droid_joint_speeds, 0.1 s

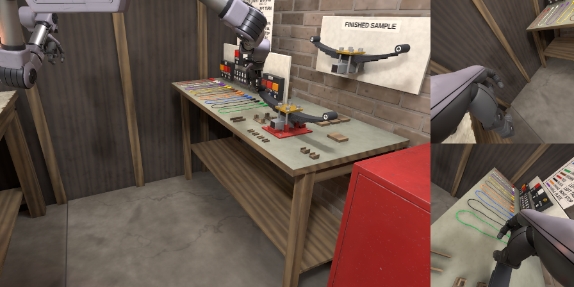R joints -12 57 84 64 -36 -19, 419 -618 1014, 3 -11 -99, 99 14 1, 14, tips 15 26 124, 22 67 126, 5 43 74, -11 40 66, -27 38 59. L joints 1 10 129 8 -92 6, 441 299 1144, 0 0 -100, -100 1 0, 38, tips 15 -10 115, 24 -82 117, 5 -43 74, -11 -40 66, -27 -38 59. Torso joints 758. Base. Camera -992 -300 1353, 91 -8 -41, -10 -100 -1

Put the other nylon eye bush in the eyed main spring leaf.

[-0.42, 0.07, 0.90, -1.01, -0.08, 1.47, 0.80, 0.000, 0.000, 0.000, 0.000, 0.000, 0.000, 0.000, 0.000, 0.000, 0.000, 0.000, 0.000, 0.000, 0.000, 0.000, 0.00, 0.00, 0.00, 0.00, 0.00, 0.00, 0.61, 0.000, 0.000, 0.000, 0.000, 0.000, 0.000, 0.000, 0.000, 0.000, 0.000, 0.000, 0.000, 0.000, 0.000, 0.000, -0.001, 0.000, 0.000, 0.00]
